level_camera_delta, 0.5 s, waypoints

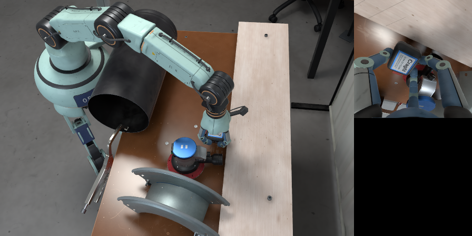R 49 998 635, 0 100 0, -25 0 -97, 48, tips 0 -54 147, 16 12 147, -17 12 147. Camera 1065, -6 81 59, 100 8 0

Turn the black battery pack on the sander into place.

R497463500500496500485t500517498i496489497m504490497
